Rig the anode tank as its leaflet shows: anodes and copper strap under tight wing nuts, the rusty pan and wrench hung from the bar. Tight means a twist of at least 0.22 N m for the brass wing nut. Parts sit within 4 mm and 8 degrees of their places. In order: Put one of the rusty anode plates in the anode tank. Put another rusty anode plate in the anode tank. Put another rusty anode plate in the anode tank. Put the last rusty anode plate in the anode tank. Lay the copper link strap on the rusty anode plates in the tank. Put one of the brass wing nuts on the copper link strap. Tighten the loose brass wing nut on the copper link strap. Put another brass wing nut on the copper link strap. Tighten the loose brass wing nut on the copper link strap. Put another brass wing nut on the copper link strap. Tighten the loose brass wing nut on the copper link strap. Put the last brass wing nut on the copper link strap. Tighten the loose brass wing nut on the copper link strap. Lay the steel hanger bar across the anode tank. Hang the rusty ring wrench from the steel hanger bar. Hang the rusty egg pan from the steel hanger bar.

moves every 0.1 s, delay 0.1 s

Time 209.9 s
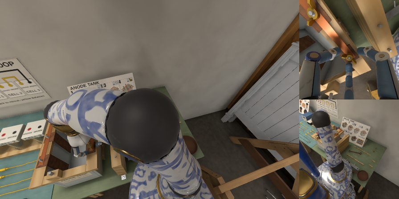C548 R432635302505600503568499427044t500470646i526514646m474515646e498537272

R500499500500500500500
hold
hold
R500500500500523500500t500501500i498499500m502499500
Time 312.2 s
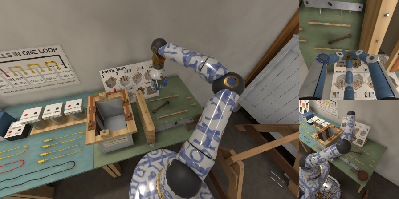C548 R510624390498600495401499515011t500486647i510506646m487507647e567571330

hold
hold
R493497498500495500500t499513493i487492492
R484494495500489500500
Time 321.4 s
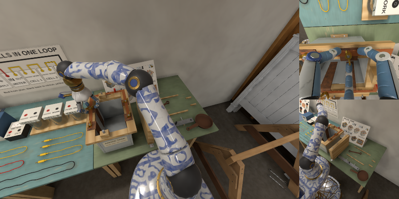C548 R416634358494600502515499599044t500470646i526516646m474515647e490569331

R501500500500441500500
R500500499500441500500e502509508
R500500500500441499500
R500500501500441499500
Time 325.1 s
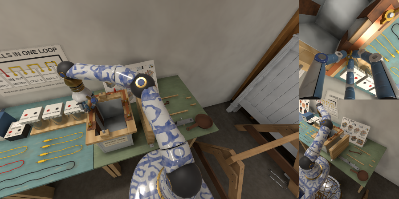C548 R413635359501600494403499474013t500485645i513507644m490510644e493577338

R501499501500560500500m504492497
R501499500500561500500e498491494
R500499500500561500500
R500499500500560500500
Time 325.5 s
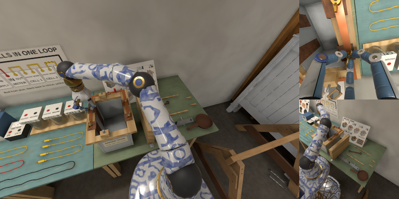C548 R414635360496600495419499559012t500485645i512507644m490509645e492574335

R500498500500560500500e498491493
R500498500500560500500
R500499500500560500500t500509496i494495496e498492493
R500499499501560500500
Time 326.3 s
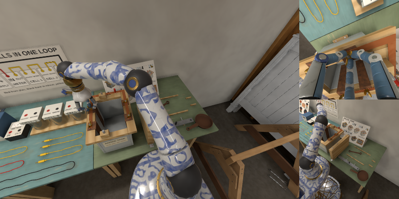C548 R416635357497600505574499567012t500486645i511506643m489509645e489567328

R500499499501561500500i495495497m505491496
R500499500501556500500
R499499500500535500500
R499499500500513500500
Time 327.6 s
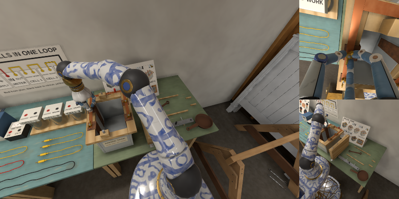C548 R415634356501600506600499507016t500484645i513509644m487511646e488565326

R499500501500442500500t500488501i514505501m489505500e504508510
R499500501500440500500t500489501i517506502m489504501
R500501501499440500500i517506502m492502501
R500500500499441500500t500497501i508503502e504509510
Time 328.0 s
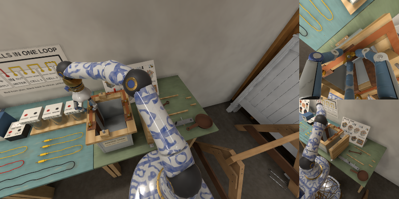C548 R416635357496600505561499579040t500472646i526514645m477515646e490568329

R501500500500441500500i499500501
R501500500500441500500i495498500m499500500
R500500499500440500500e503510508
R500499500500440500500
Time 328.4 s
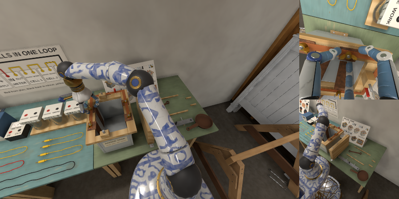C548 R416635359494600500479499598044t500471647i528515647m475515646e491572333

R500500501500441500500i499500500
R500500500500441500500e501510508
R499500499500441500500
R500500500500441499500
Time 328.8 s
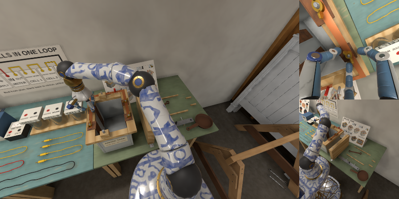C548 R414635360496600495411499546044t500471647i526515646m474515646e493575336

R500500500500441499500e500510506
R500500500500441500500
R501501501500441500500
R501500500500440500500e500509505
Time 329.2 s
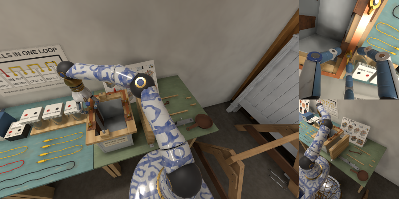C548 R412635359501600494408499462044t500471647i526515646m474515646e493579338

R500500499500440500500
R499500500500441500500e499510504
R500500500500441500500
R500500500500441500500
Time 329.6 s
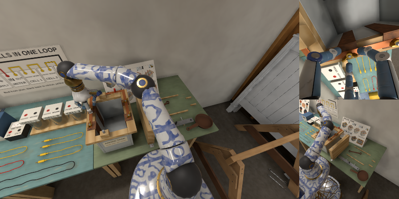C548 R412635358505600497471499404044t500471647i526515646m474515646e493583340

R500499500500441500500e500509504
R500499499500441500500
R500500500500441500500
R500500500501445500500e500506502
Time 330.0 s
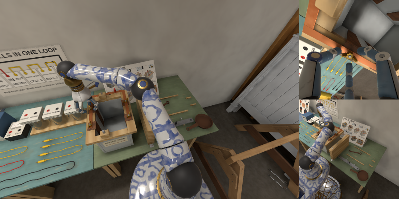C548 R413635356506600502554498416044t500471647i526515646m474515646e492586342

R500500500500465500500
R500500500500487500500
R500500500
hold
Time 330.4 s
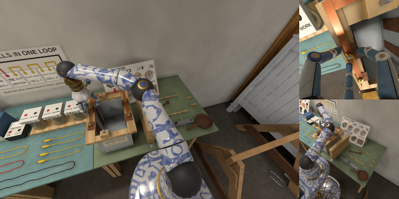C548 R413635356504600505584499446044t500471647i526515646m474515646e492587342

Rt500503500i498499500m502499500
R501500500500501500500t500509500i493496500m507496500
R501499499500504500500t500512500i490494500m510494500
R500499500500512500500t500512500i490494500m510494500
R500500500500522500500t500506500i491495500m504497500
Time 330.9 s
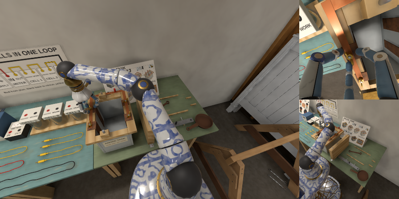C548 R413635356505600504581499442026t500480647i519511647m481511647e492586342

R500500500500538500500t500501500i496497500m505497500e501497499
R501499500500551500500t500504499i498499499m503499499
R501500500500557500500t500508497i494497497m507496497
R500500499500559500500t500511495i490494494m510494494e501494497
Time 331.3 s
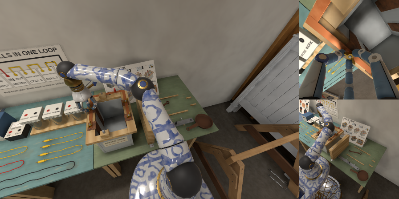C548 R412635356506600501534499406017t500483647i515508647m486508646e493584341

R500499499500559500500t500511494i488493493m511494493
R501499500500558500500t500510495m510495494
R501498500500558500500t500509496i488494494e500493497
R500498499500559500500m509495495
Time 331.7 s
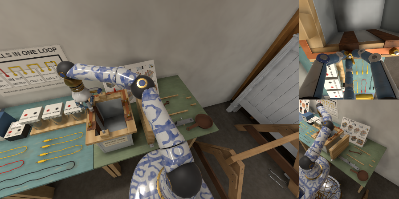C548 R412635358505600496451499413012t500487646i514507646m489506645e493581339

R500499499500559500500
R500499499500558500500e500492496
R500499499500558500500
R500499499500559500500
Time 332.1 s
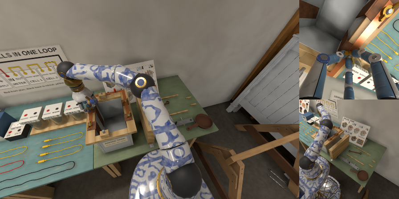C548 R413635360501600494402499481012t500487646i514507646m489505645e492578338

R500498499500559500500e499492494
R499498499500558500500
R499499500500558501500
R499499500501559501500m510497495e499492494
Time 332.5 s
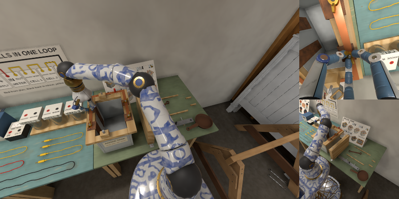C548 R414635360497600495415500553012t500486646i513507646m488505645e492575335

R499498500500559500500
R499499500500558500500
R498499501501558500500e497492493
R498498501501559500500
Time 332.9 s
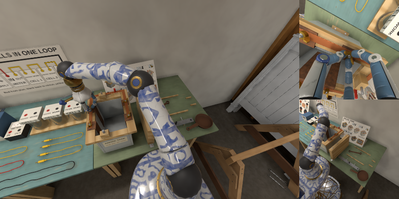C548 R416635359495600500496499600012t500486646i513507646m488506645e491570332

R499499501500559501500
R499499501500559501500t500510495i491493495e498493492
R499499502501558500500
R499499502501558500500
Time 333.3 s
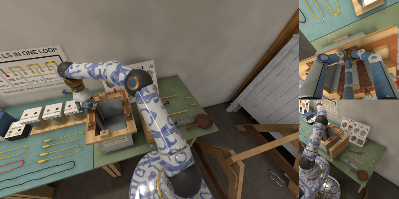C548 R416635357497600504573499568012t500487646i513508646m488506645e489567328

R499499502501559500500e496493492
R500499502500555500500
R500499502500535500500
hold
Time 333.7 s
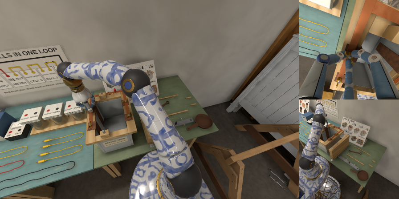C548 R415635356501600506600499501012t500487646i513508646m488507645e488565326

hold
hold
Rt500504498i495496497m506497497
R501499501500497500500t500499500i499500500m501500500
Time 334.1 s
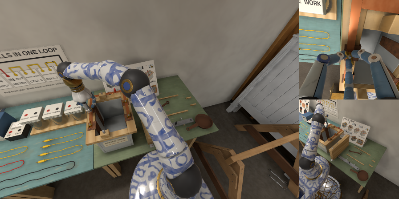C548 R414635356502600506599499490012t500487646i513508646m488507645e488565325

R501499501500490500500i501500500m499501500
R500499502500481500500t500499500i501501500m499501500
R500500501500465500500t500498500i502501500m499502500
R501500501500449500500t500497500i503501500m499502500e505507509
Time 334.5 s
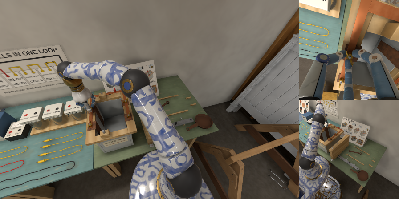C548 R415635356500600506598499519017t500485646i515509646m484506646e488566326

R501500501500442500500t500490500i508504500m493507500
R501500501500440500500t500487500i511506500m488512500
R501500501500440500500t500489500i509505500m486514500e505508510
R501500501500440500500m489513500
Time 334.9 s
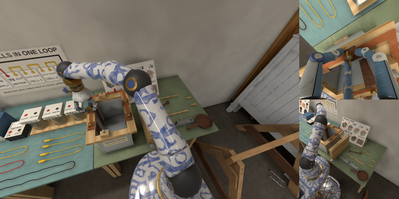C548 R416635357496600504559499581037t500474646i523513646m475511646e489568329

R501500501500440500500m496505500
R500500499500440500500t500499500m503498501e504510509
R500500499500441500500m505495501
R500500501499441500500
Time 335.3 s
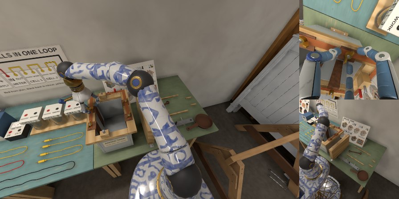C548 R415635359494600499465499594046t500470646i526515646m472517646e492572334

R500500500500441500500
R500500500500441500500e502510508
R500500500500441500500
R501500500500441500500
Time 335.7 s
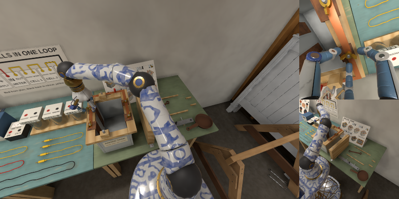C548 R414635360497600495406499533044t500470646i526515646m474515647e492576337

R500499499500440500500e501510506
R500499500500440499500
R500500500500441499500
R500500499500441500500e500509505
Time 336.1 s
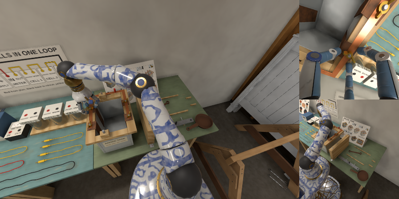C548 R412635359503600494414499448044t500470646i526515646m474515647e493579338

R500500499500441500500
R500500500500441500500
R500500500500441500500e500508504
R500499500500441500500
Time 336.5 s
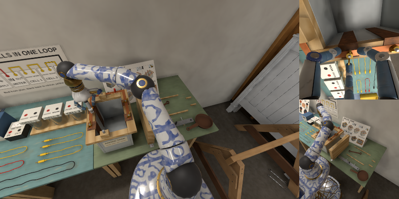C548 R412635357506600498484499401044t500470646i526515646m474515647e493583341

R500500500500440500500e500509504
R500500500500440500500
R501500500500441500500
R500499500500445501500e501507503
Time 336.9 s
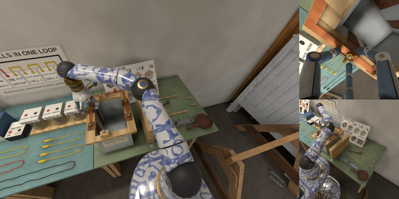C548 R413635356506600503566499425044t500470646i526515646m474515647e492586342

R500499500500465501500
R500500500500487500500
hold
hold
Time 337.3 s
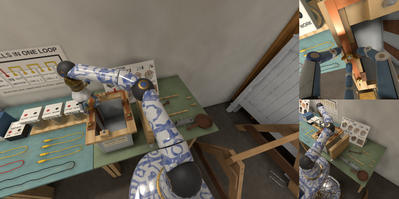C548 R413635356504600505586499449044t500470646i526515646m474515647e492587342

R501500500500502500500t500502500i498499500m502499500
R501500500500505500500t500508500i493496500m507496500
R500500500500513500500t500511500i490494500m510494500
R500500500500522500500t500511500i490494500m511494500
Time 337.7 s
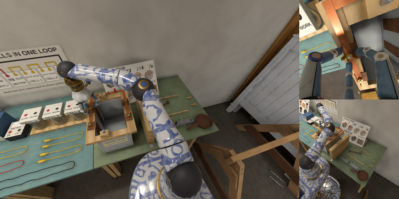C548 R413635356504600504581499441031t500477646i521512647m479512647e493587342

R500500500500538500500t500501500i498499499m503499499e500497499
R500499500500551500500t500502498i494498497m505497497
R499500499500557500500t500505497i489496495m507496495
R499499498500559500500t500509497i485494494m510494495e500493497
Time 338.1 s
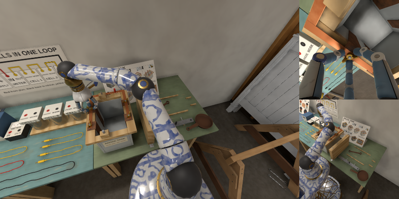C548 R412635357506600501527499404020t500483645i519508646m486508645e493584341

R500499499500559500500t500507498i486495494
R500499500500559500500m508496497
R500499500500559500500t500504498i490499496e499493496
R500499500500559500500
